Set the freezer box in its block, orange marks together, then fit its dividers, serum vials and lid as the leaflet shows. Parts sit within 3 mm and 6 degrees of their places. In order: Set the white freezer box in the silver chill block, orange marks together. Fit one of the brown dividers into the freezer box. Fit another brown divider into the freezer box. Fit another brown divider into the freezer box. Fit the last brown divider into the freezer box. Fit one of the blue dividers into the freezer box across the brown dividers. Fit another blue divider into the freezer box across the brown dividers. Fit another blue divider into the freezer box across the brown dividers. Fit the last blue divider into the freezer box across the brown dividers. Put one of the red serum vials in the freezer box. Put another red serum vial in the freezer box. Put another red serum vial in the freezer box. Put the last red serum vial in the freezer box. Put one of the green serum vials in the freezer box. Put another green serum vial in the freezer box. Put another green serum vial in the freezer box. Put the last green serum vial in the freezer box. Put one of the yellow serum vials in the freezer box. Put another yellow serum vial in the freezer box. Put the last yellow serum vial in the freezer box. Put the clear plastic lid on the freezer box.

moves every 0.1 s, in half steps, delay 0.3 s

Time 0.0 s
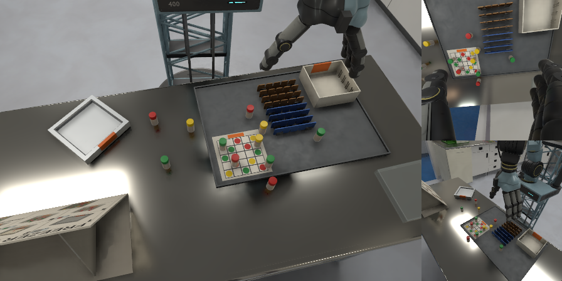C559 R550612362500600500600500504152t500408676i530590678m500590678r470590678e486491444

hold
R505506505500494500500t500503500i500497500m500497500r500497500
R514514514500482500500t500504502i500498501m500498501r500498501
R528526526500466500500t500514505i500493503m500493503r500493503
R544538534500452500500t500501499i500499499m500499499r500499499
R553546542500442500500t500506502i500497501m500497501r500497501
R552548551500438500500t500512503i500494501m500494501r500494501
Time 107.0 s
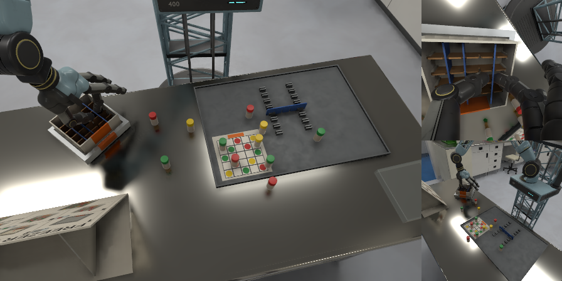C559 R413666369517596522558472577007t500483675i530595676m500513677r470598675e411518436

R549424502498524502500m500498501r500522484
R584448507497538505500t500504501
R615482508497552505500t500502499i500502498m500496499r500501499
R627500511497558505500t500508497i500495504m500487495r500497503
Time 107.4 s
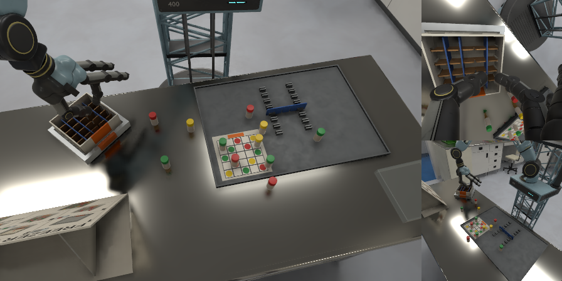C559 R416655369517596520563474573010t500481676i530620661m500515678r470621661e415513440

R629504512497560505500t500502499i500501500m500498499r500500499
R630504514497560505500t500500501m500503501r500501499
R628502515497560505500
R617502512497556505500
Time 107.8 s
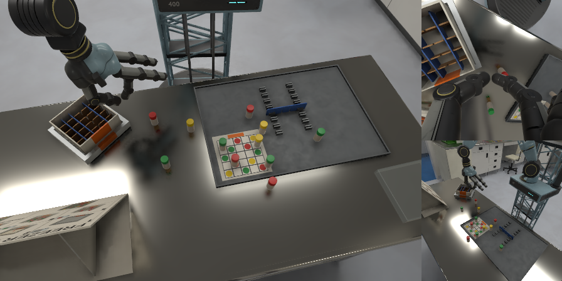C559 R440651370519598510587479545000t500486674i530622659m500507676r470623658e430502444

R607506510499550504500
R596506507501544504500
R590504504500540502500
R583500503500538502500
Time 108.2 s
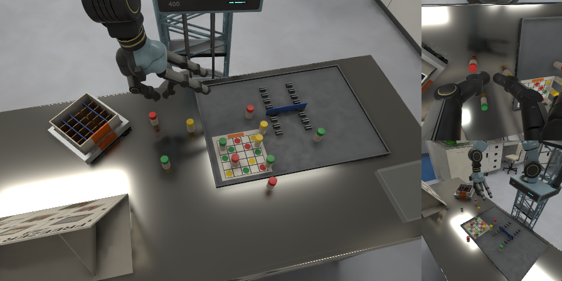C559 R466651373516599500599484505004t500485676i530624657m500512678r470625657e448494446

R579500502501536504500
R575502502501532504500
R574502507500532502500
R570504507500532502500
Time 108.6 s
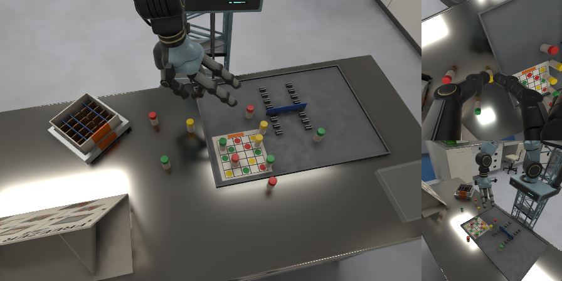C559 R485652374513599497596487475004t500485676i530624657m500513678r470625657e461492445

R570504505503532504500
R571506503503532504500
R571506501502532502500
R571506501502532502500
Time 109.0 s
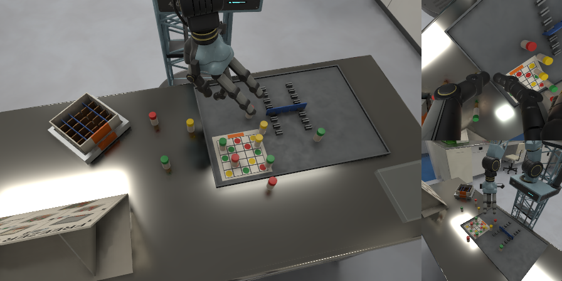C559 R500653375509599494587489452004t500485676i530624657m500513678r470625657e472491445

R573506503503534504500
R577504502503534504500
R579502502502534502500
R582504504502536502500
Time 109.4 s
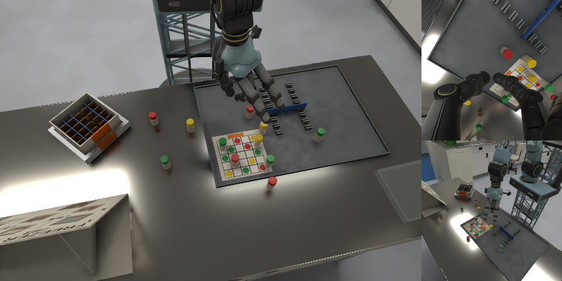C559 R515654376505600495573493432004t500485676i530624657m500513678r470625657e482492442

R588504507504540501500
R595504510504542501500
R588506507504538501500
R578512504504534501500e546518481
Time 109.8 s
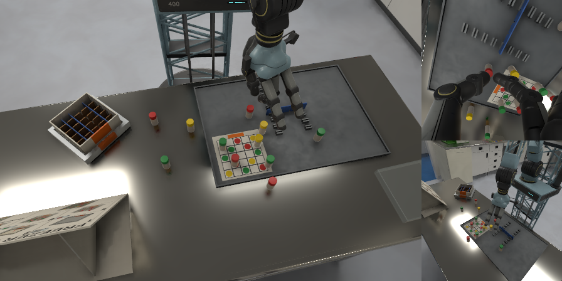C559 R533655377502600496552496415004t500485676i530624657m500513678r470625657e494493439

R557518501502526500500e535518478
R535522503502516500500
R518520501500508500500
R510518500500504498500
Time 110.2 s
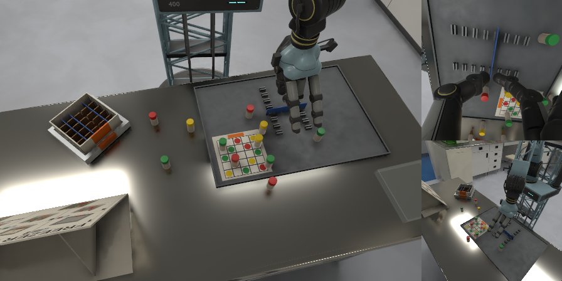C559 R551657378500600499526499404004t500485676i530624657m500513678r470625657e505497436

R504512499500502498500
hold
hold
hold
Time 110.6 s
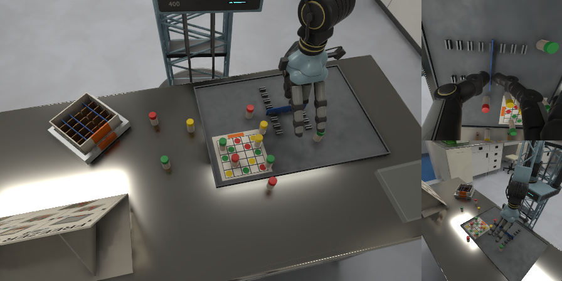C559 R555661378500600500521500402004t500485676i530624657m500513678r470625657e510500433

R498516498
R497532496
R499538496
R500530498
R500522500
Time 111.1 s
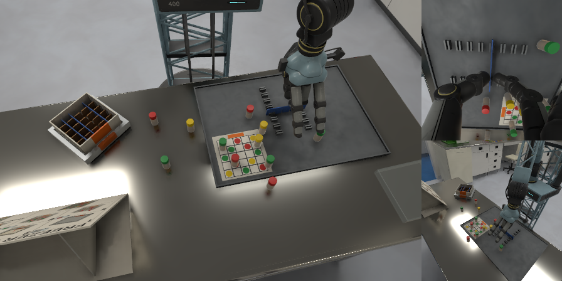C559 R554663378500600500520500402004t500485676i530624657m500513678r470625657e511500431

R500516500
R498510502
Rm500499501
R500500500m500496501
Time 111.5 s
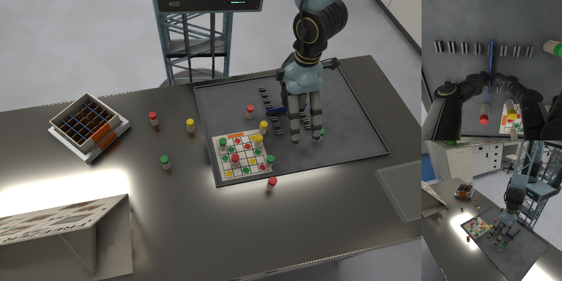C559 R554670377500600500520500402004t500485676i530624657m500513678r470625657e513504427

Rm500495500
Rt500501499m500498499
Rt500504498i500498502m500496497r500498502
R500496500t500507497i500494505m500493496r500493506
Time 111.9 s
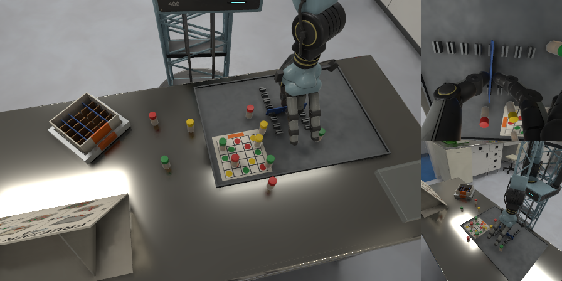C559 R554671378500600500520500402004t500484676i530624657m500512679r470625657e514504426

R500494500t500508497i500493506m500490496
R498490500i500492506m500491496r500492506
R498486500i500492506r500492506
R500476500i500492506r500492506
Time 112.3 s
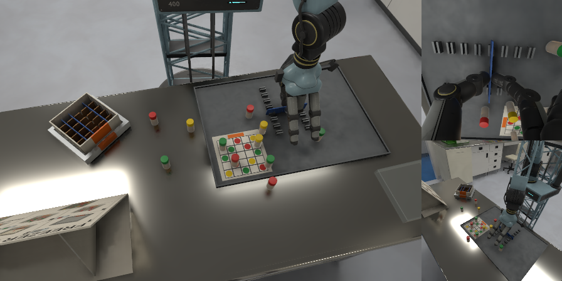C559 R554671378500600500520500402000t500486675i530622659m500508677r470623659e514504427

R498462498i500492505r500492505
R490434500500496500500i500492505r500492505
R476414500500490500500i500492505r500492505
R443432495500476500500i500492505r500492505
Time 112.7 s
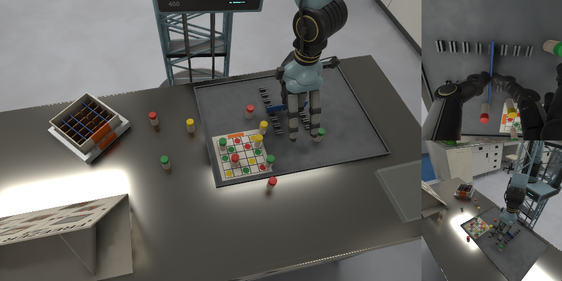C559 R554668378500600500520500402000t500487675i530613666m500508677r470613666e513503429

R409468490500460500500i500492505r500492504
R395490486500454498500
R394492492500452498500
R396492496500454500500r500496501
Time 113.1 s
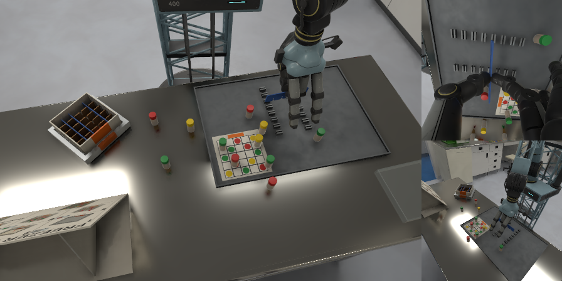C559 R548653377500600499529499404000t500487675i530603672m500508677r470603672e503495438

R400496493500454500500
R399500491502454498500
R397500490500454498500
R398500492500454500500
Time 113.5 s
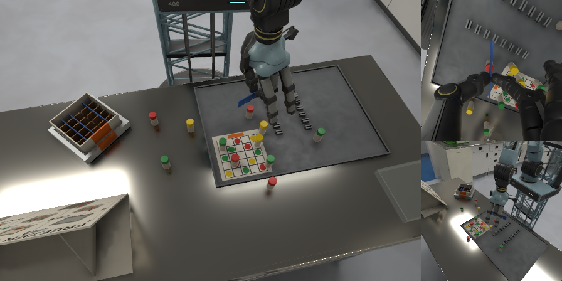C559 R526651375502600499560498420000t500487675i530598675m500508677r470597675e490492441

R399500491500454500500
R397500490500454500500
R395500488502454500500
R393500488502454500500
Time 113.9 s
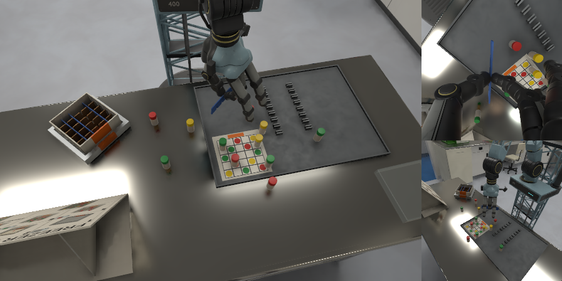C559 R504651373504600500584497446000t500487675i530598676m500508677r470594676e478491442

R391498489502452500500
R389494489500448498500
R381496490500446498500
R371500490502444500500
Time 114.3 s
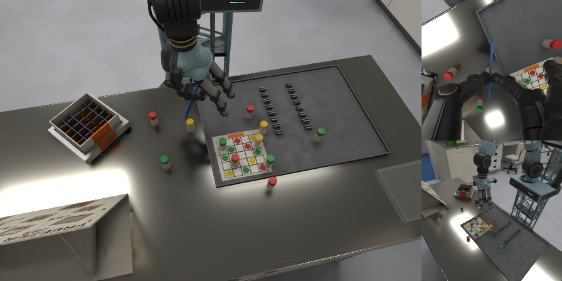C559 R482651371505600502597496477000t500487675i530598676m500508677r470594676e467492442

R367502490502442500500
R369504490502440500500
R369500492502440500500
R369498492502440502500
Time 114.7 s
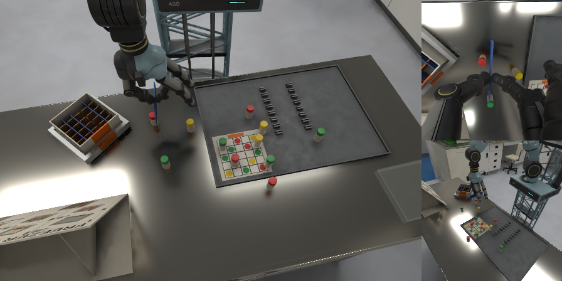C559 R456650368505600505598494517000t500487675i530598676m500508677r470594676e453495442

R383498492502446502500
R404500493502456502500
R430506493500468502500
R453512495500480502500
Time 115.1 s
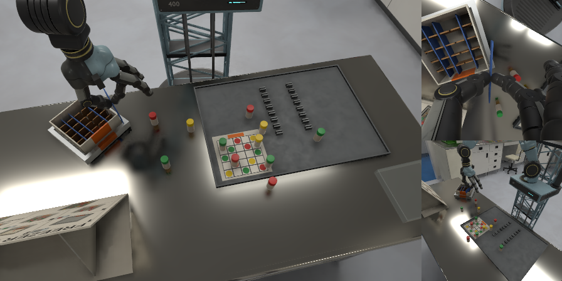C559 R428650366504600508581492558000t500487675i530598676m500508677r470594676e438500442

R473514498500488502500
R488516498
R496510499
R500504498498498500500
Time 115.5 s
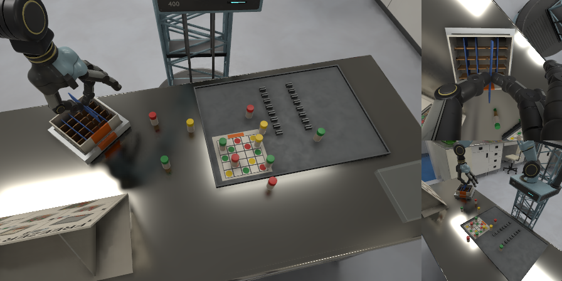C559 R411651365501599510563491577000t500487675i530598676m500508677r470594676e428504441

hold
hold
R502500502
R507500503
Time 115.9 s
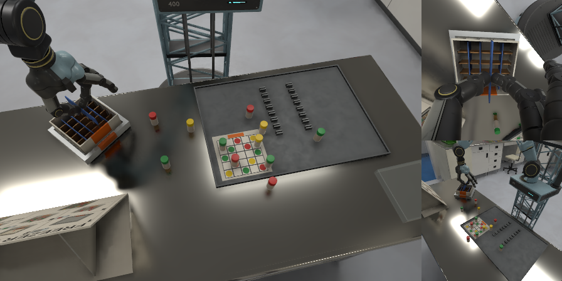C559 R409654365501600510561492579000t500487675i530598676m500508677r470594676e427505440

R507500505498502500500
R505504503
R503508504
R500512500
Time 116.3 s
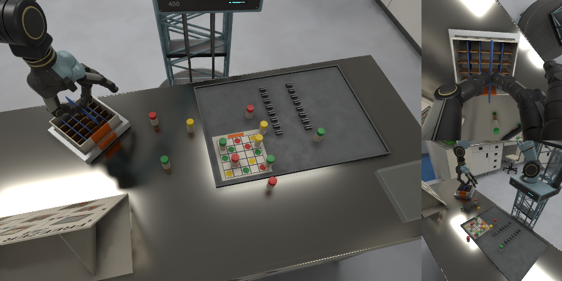C559 R410654365501600509561492579000t500487675i530598676m500508677r470594676e427505441

R500512498
R504508497
R506506497
R504508497
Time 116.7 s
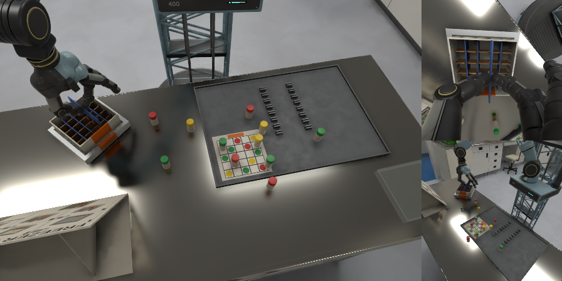C559 R410655365501600509561493579000t500487675i530598676m500508677r470594676e427505440

R502510498
R500510500498500498500
R498510502495500495500
R497510505495500493500
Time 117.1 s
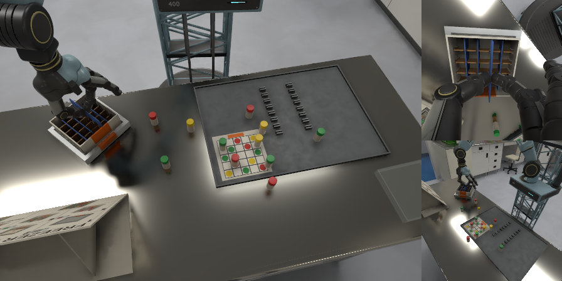C559 R411657365501600509561493579000t500487675i530598676m500508677r470594676e426506439

R498510502
R500512500
R500512500
R498512500500500498500
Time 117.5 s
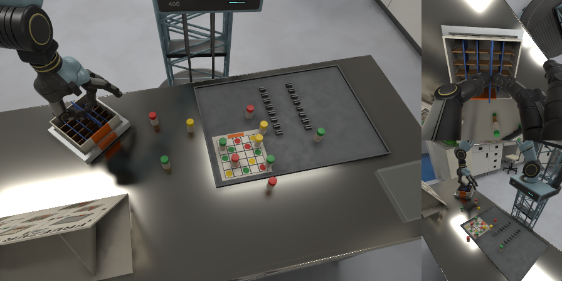C559 R411659365504600506561493579000t500487675i530598676m500508677r470594676e424507440

R500512500
R500512500
R500512500
R500512500
